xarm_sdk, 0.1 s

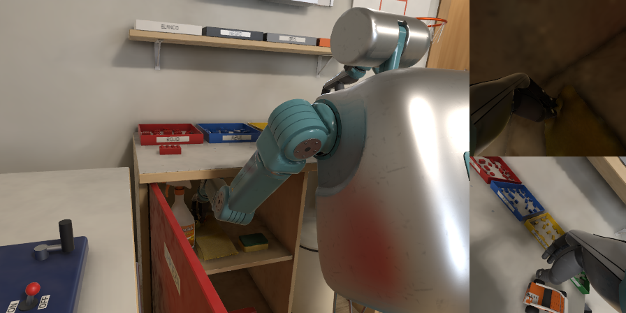R 530 -100 898, 0 0 -100, 98 17 0, 24, tips 15 27 125, 21 66 125, 4 66 125. L 746 289 437, 0 0 -100, -97 -26 0, 0, tips 13 -36 125, 21 -51 126, 2 -52 126. Camera -318 554 1013, 90 -34 -27, -34 -94 5
right.set_servo_cartesian([530.5, -100.2, 897.7, -179.9, 0.0, 99.9])
right.set_gripper_position(214)
right.move_thumb(14.9, 26.9, 124.6)
right.move_index(21.2, 66.0, 125.3)
right.move_middle(4.0, 66.2, 125.4)
left.set_servo_cartesian([745.9, 289.1, 437.4, 179.9, 0.3, -75.0])
left.set_gripper_position(1)
left.move_thumb(13.1, -36.3, 125.2)
left.move_index(20.9, -50.8, 125.8)
left.move_middle(1.9, -52.0, 125.6)

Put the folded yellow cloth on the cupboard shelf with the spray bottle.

right.set_servo_cartesian([530.5, -100.3, 897.7, -179.9, 0.0, 100.0])
right.set_gripper_position(215)
right.move_thumb(15.4, 27.7, 123.9)
right.move_index(21.1, 66.1, 125.6)
right.move_middle(4.0, 66.7, 125.1)
left.set_servo_cartesian([747.0, 289.2, 426.4, 180.0, 0.3, -75.0])
left.set_gripper_position(0)
left.move_thumb(19.1, -73.1, 107.5)
left.move_index(18.8, -27.7, 114.0)
left.move_middle(4.7, -40.8, 119.8)
